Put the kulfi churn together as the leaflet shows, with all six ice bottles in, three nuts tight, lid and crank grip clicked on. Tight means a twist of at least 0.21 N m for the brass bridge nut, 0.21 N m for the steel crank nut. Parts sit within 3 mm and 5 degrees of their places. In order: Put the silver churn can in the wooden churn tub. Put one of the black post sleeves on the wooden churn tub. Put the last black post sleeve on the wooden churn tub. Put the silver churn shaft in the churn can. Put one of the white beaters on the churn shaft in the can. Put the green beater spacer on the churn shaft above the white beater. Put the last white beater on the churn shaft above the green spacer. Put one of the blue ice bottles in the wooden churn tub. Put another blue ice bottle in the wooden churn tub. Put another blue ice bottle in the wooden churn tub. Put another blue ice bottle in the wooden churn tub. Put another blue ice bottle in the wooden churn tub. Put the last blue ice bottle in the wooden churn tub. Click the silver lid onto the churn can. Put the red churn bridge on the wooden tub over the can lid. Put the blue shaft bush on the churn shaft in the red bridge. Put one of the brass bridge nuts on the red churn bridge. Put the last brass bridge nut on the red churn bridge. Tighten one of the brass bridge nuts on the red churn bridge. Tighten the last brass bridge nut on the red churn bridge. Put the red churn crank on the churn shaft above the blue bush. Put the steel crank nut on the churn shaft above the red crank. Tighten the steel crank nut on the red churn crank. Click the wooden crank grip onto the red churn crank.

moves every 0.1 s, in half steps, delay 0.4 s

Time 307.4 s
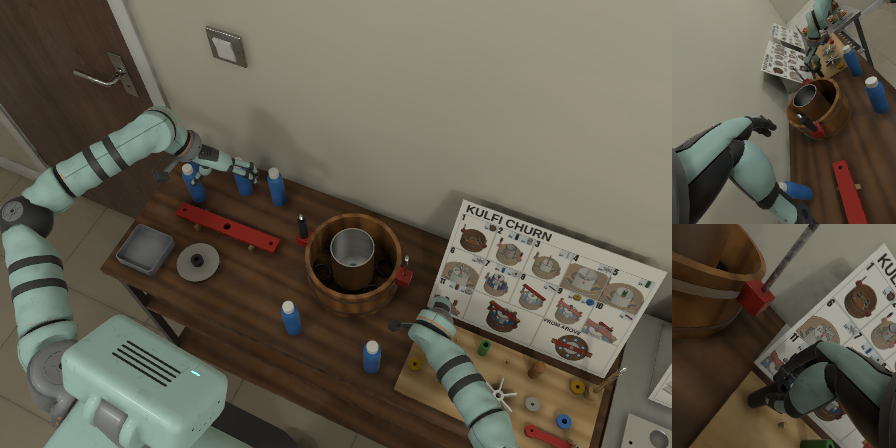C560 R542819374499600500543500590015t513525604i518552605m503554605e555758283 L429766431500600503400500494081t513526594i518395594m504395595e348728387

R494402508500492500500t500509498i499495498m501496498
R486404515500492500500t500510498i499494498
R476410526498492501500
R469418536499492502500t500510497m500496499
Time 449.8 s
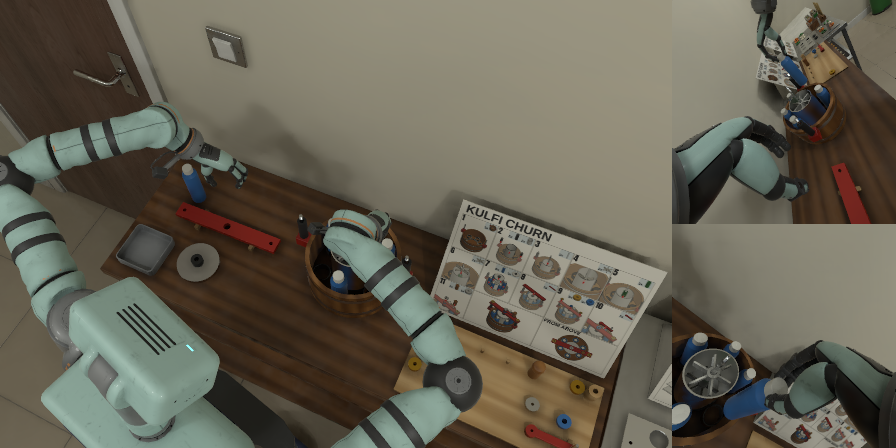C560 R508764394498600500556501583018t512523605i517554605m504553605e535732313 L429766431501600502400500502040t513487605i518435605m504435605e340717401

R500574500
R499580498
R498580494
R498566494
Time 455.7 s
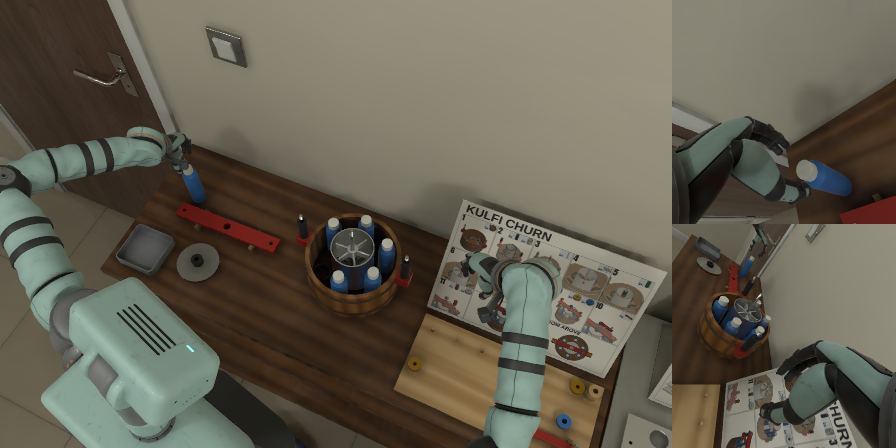C560 R556766372498600499458500591040t512513605i517565605m503565605e547743284 L392797470497600500486500401048t513491605i518430605m504430605e337723400

R499496496 Lt500499500i500501500m500501500
L499496496t500501500m500501500
Li500498501
Lt500498500i500502500m500502500
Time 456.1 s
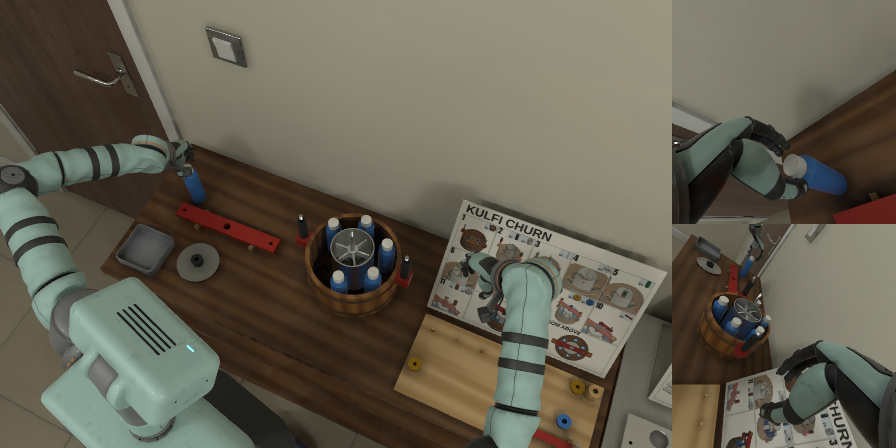C560 R556766372498600499459500591040t512513605i517565605m503565605e547743284 L392805470497600500486500401041t513487605i518433605m504432605e338726402

Lt500495500i500505500m500504500
Li500505500m500504500
Lt500496500i500505500m500504500
Lt500496500i500505500m500504500
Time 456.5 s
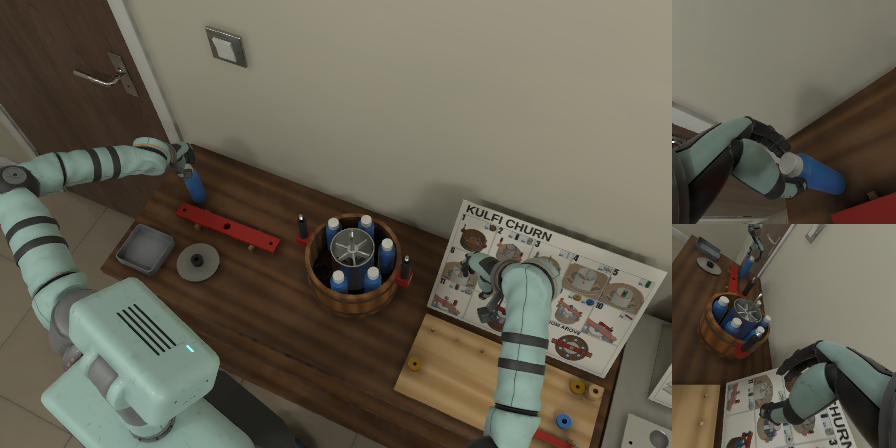C560 R555766372498600500458500591040t512513605i517565605m503565605e547743284 L392806470497600500486500401038t513485604i518435605m504434605e339726402

Lt500496500i500505500m500504500
Lt500496500i500505500m500504500
Lt500496500i500505500m500504500
Lt500501500i500500499m500504500
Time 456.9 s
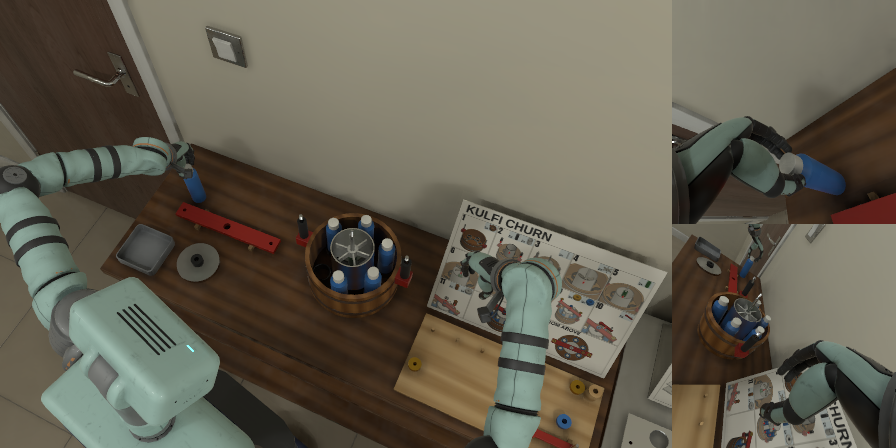C560 R556766372498600499458500591040t512513605i517565605m503565605e547743284 L392806470497600500486500401029t513481604i518440605m504438605e339726402

Li500499500m500504501
Lm500504501
Lt500498500m499500500
Lt500492499i500504499m500501499
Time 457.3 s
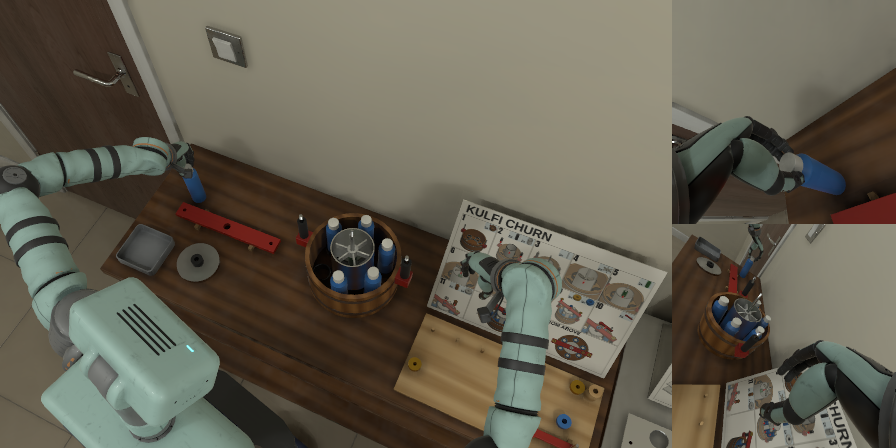C560 R556766372498600499459500591040t512513605i517565605m503565605e547743284 L392806470497600500486500401022t513478605i518444606m504443605e339726402

Lt500490497i500506498m500502498
Lt500492498
Lt500491497m500504498
Lt501489497i499506498
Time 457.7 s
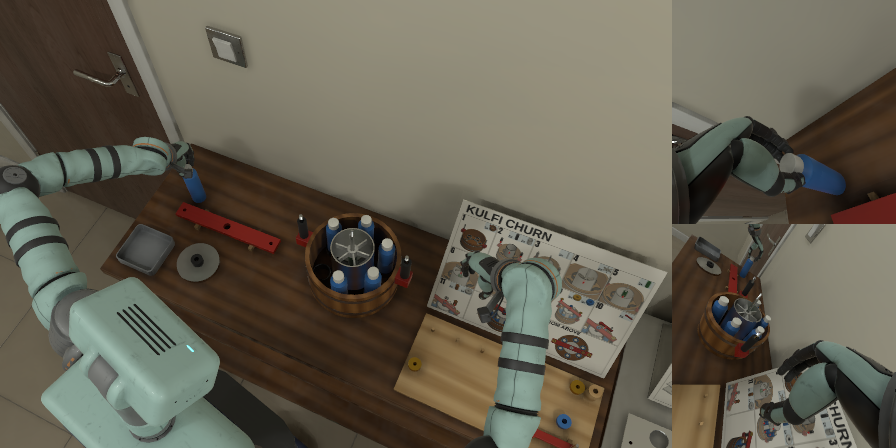C560 R556766372498600499458500591040t512513605i517565605m503565605e547743284 L392806470497600500486500401022t513480605i518443606m504446606e339726402

Lt501488497i499507498
Lm500504498
hold
hold
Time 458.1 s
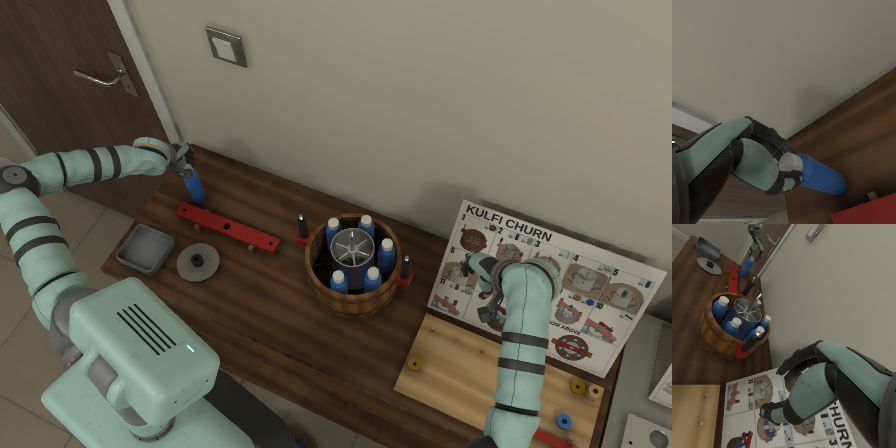C560 R555766372498600499458500591040t512513605i517565605m503565605e547743284 L392806470497600500486500401019t513477604i518445605m504446605e339726402

hold
hold
L501494498
hold
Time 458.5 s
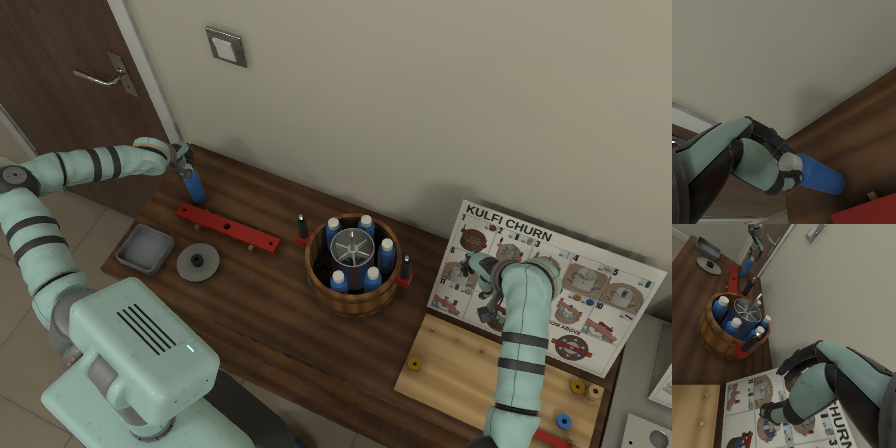C560 R555766372498600499458500591040t512513605i517565605m503565605e547743284 L392806470497600500486500401018t513477604i518445605m503446605e339726402

hold
L499496498
hold
L501486496
L507468494
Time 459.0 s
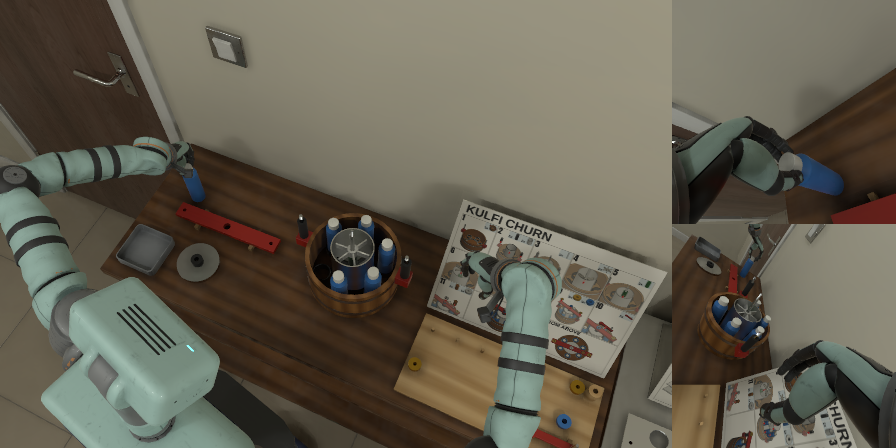C560 R555766372498600499459500591040t512513605i517565605m503565605e547743284 L392806470497600500486500401018t513477604i518445605m503446605e339726402

L520454484
L541444469t500488497
L560440457500498500500t500486496i500509498m501505499
L571440450t501484495i500510497
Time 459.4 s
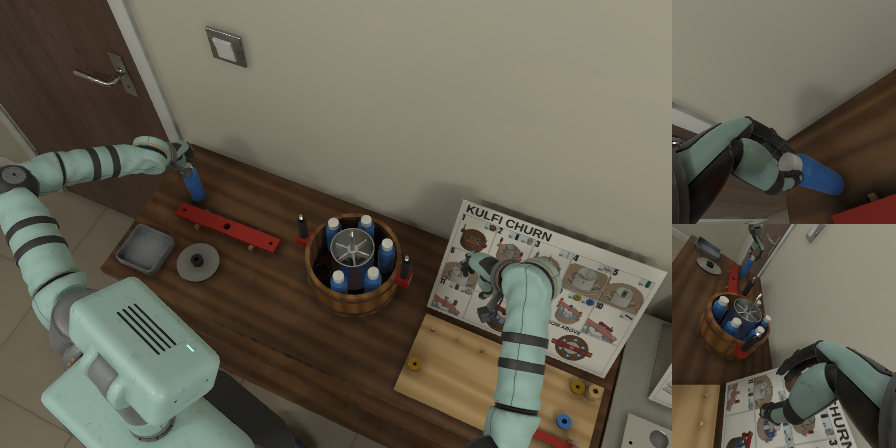C560 R555766372498600499458500591040t512513605i517565605m503565605e547743284 L393804470497600500486500401018t513477604i518445605m503446605e338726402

L575440444500498500500m501506498e529484514
L572440441500498500500i499510497e534480515
L568440440500498500500
L570442440500498500500
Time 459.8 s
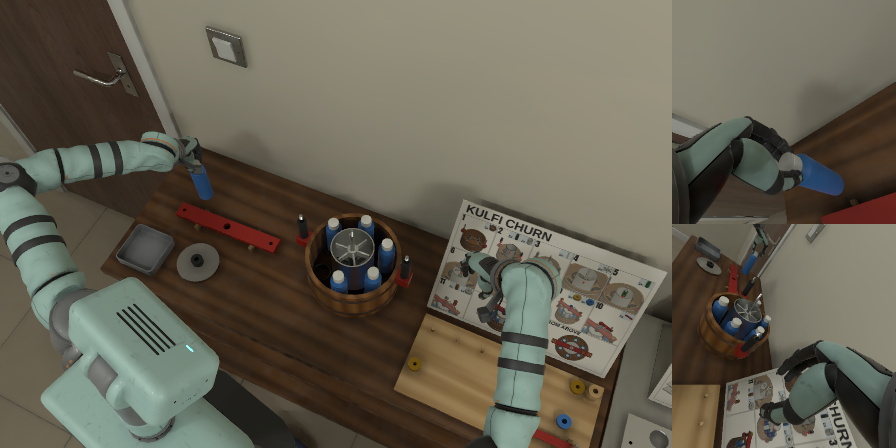C560 R555766372498600499459500591040t512513605i517565605m503565605e547743284 L403793463497600500487500401018t512476604i518445605m503446605e339723402

L572444441498498501500
L575444442498498501500
L575446442500498500500
L573448443500498500500
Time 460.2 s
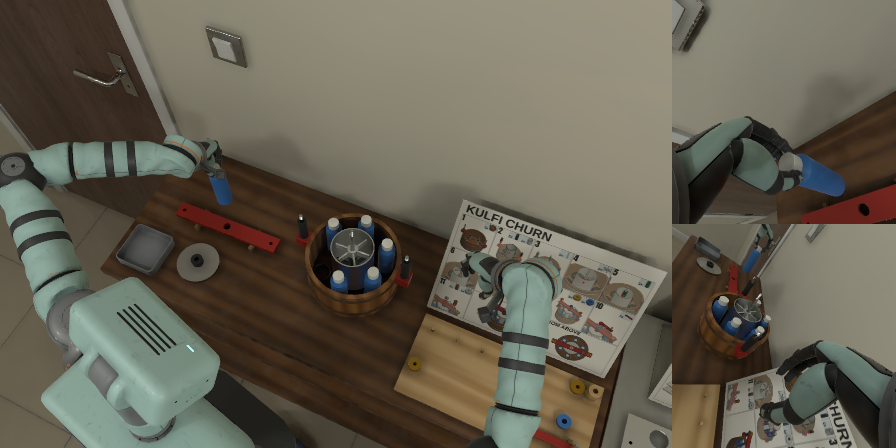C560 R556766372498600499459500591040t512513605i517565605m503565605e547743284 L419780451497600501489501401018t512476604i518445605m504446605e344719404

L571446444e576466509
L573442443500498500500e580456502
L575442444e585460498
L576448448500498500500
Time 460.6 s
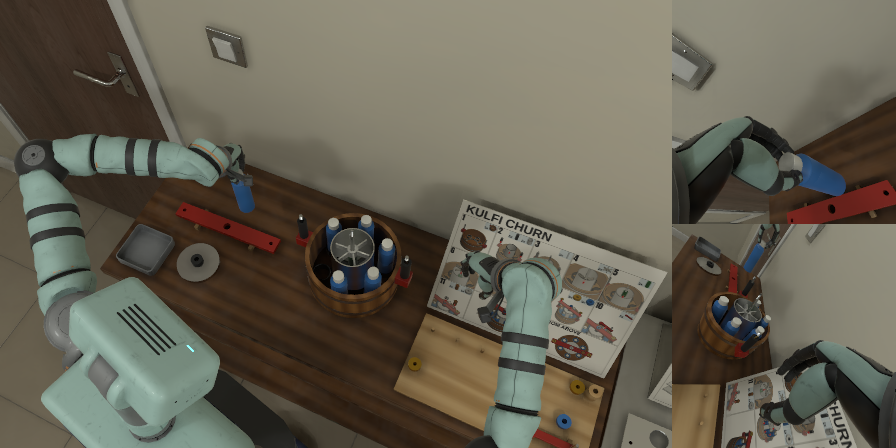C560 R556766372498600499459500591040t512513605i517565605m503565605e547743284 L435769438497600501490500400018t512476604i518445605m504446605e356715408

L576452446
L577452442500498500500
L576464440
L574490441499498498500
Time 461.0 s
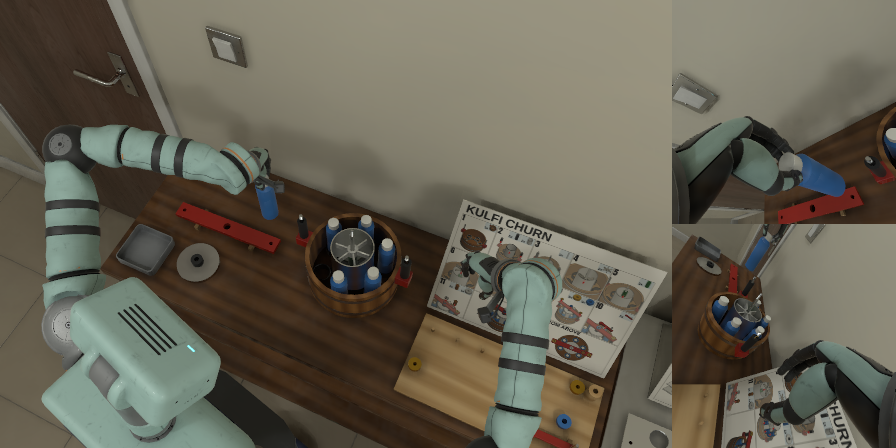C560 R556766372498600499458500591040t512513605i517565605m503565605e547743284 L452757427497600501492500400018t512476604i518445605m504446605e373706409

L559526451499496498500
L535558471
L513566488499498498500
L499556498t503484495
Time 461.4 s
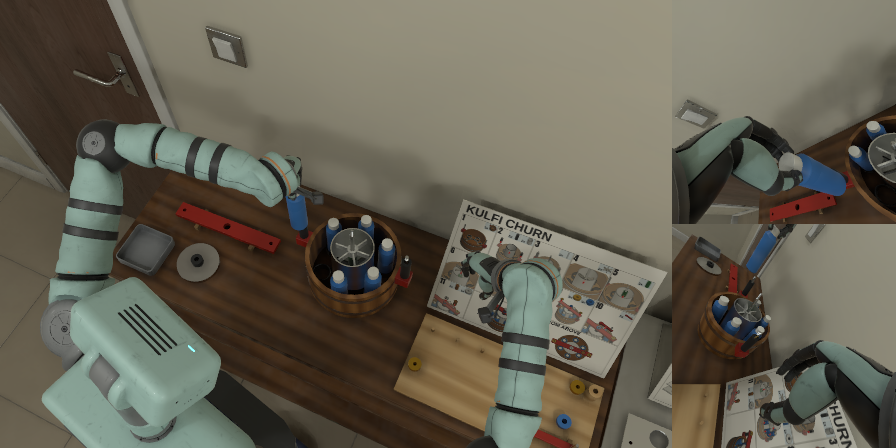C560 R556766372498600499459500591040t512513605i517565605m503565605e547743284 L470750414496600500493500400018t512476604i518445605m504446605e392698405

L496534501
L496512499
hold
hold
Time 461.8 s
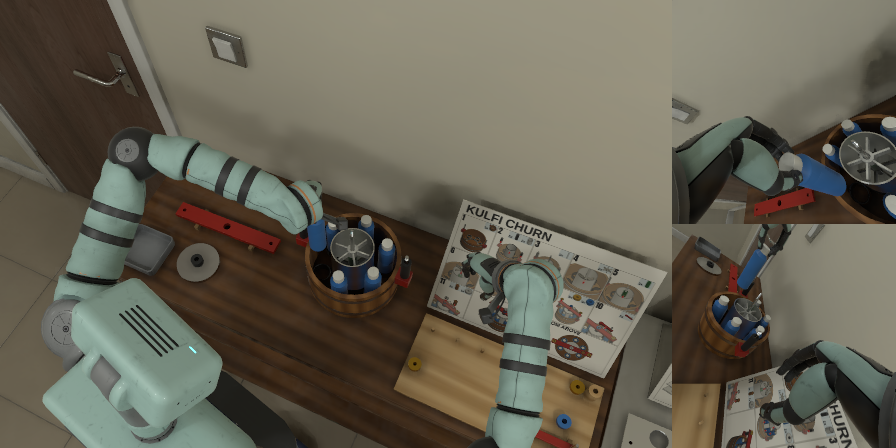C560 R556766372498600500459500591040t512513605i517565605m503565605e547743284 L477762409497600500496500400018t512476604i518445605m504446605e404701403

hold
hold
hold
L494498502
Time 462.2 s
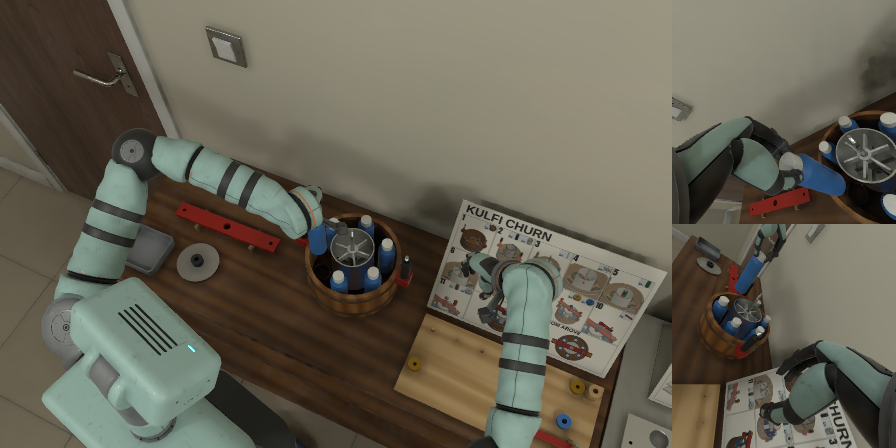C560 R556766371498600500459500591040t512513605i517565605m503565605e547743284 L477765409497600500496500400018t514476604i518445605m504446605e405703404

hold
L496498499
hold
L496496499
L496498499
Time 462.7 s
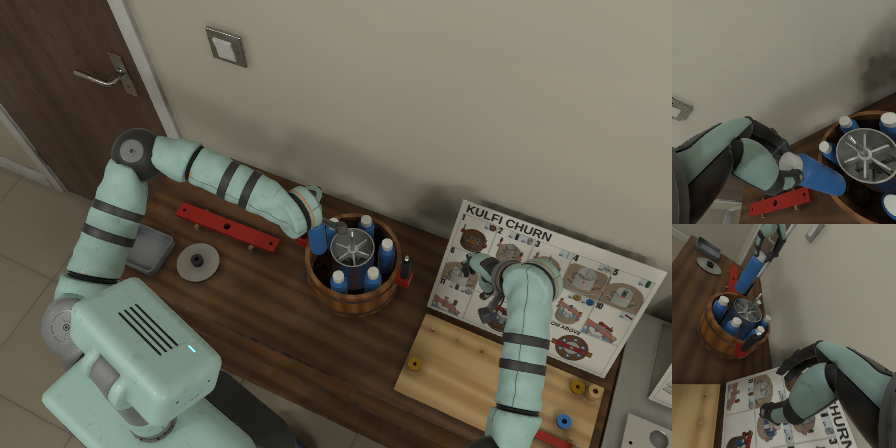C560 R556766372498600500458500591040t512513605i517565605m503565605e547743284 L477766409497600500496500400018t514476604i518445605m504446605e405703404

L498514499
L500534500
L501554502e516540512
L500568500e517548514
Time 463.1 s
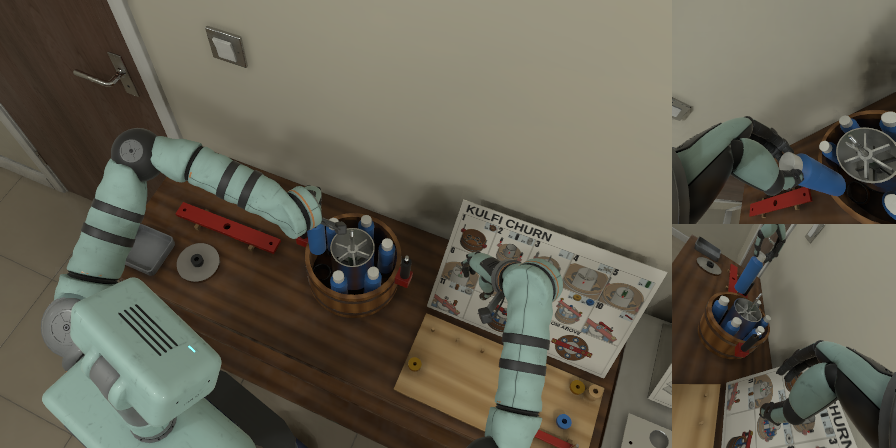C560 R556766372498600500459500591040t512513605i517565605m503565605e547743284 L477766409497600500496500400018t514476604i518445605m504446605e405703404

L498574501e517554514
L496576501e514552511
L496566499
L497550497
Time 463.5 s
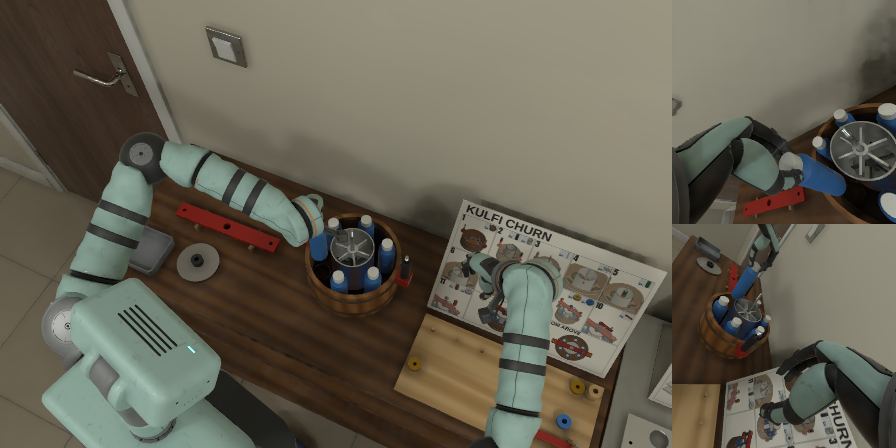C560 R556766371498600500459500591040t512513605i517565605m503565605e547743284 L477776409497600500496500400018t514476604i518445605m504446605e406708405

L499524496
L497506497t500484495m500506498
hold
hold
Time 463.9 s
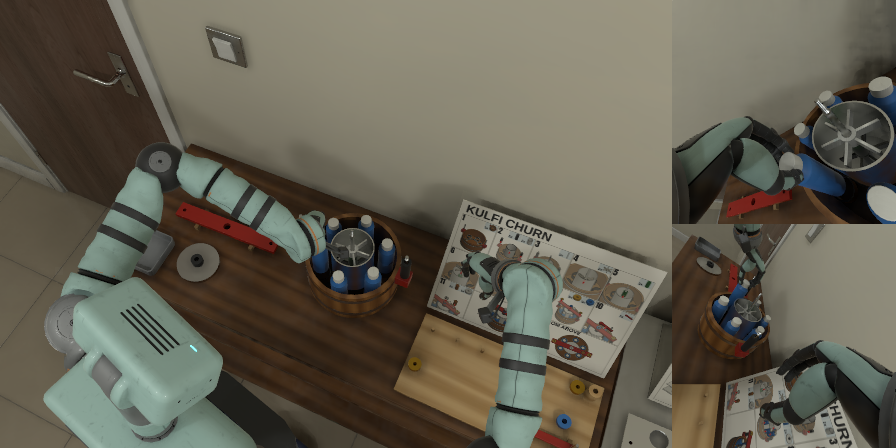C560 R556766372498600499458500591040t512513605i517565605m503565605e548743284 L477792410497600500496500400018t514476604i518445605m504446605e410718408

hold
L496500499
L496506499
L496508499
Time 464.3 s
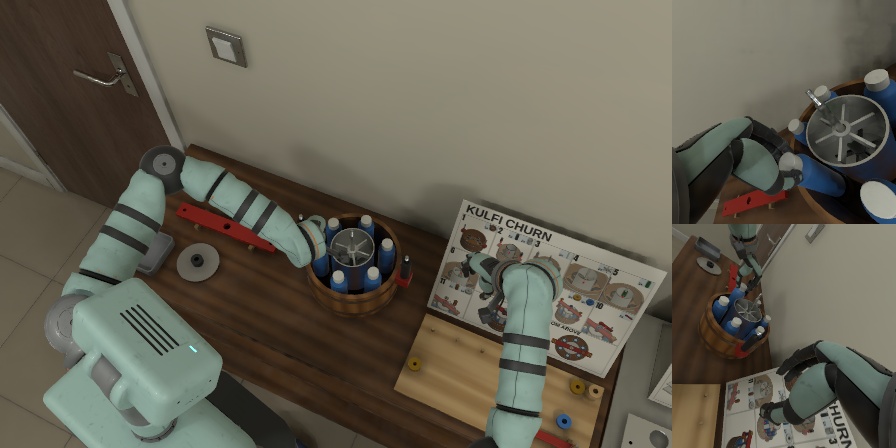C560 R556766371498600500459500591040t512513605i517565605m503565605e548743284 L477794409497600500496500400018t513476604i518445605m504446605e411720408

L498508499
L498508499
L498506499
L497506497502500499500
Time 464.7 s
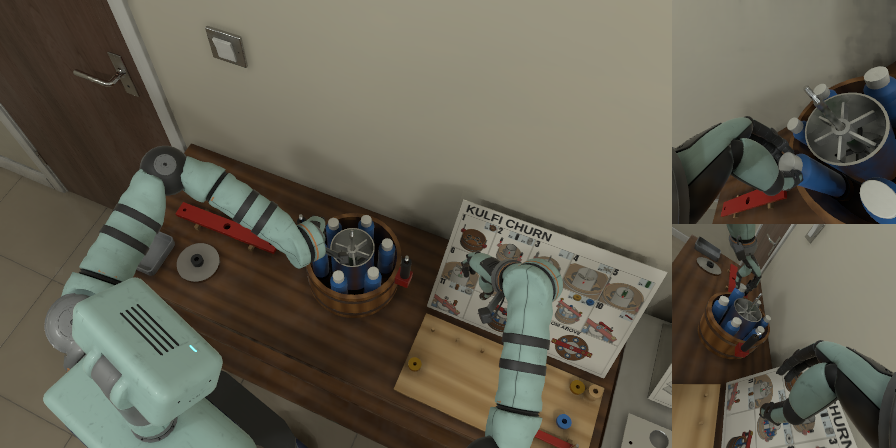C560 R556766372498600500458500591040t512513605i517565605m503565605e548743284 L477796409497600500496500400018t513476604i518445605m504446605e411721408

L497506497
L497506497
L497506497
L495506497
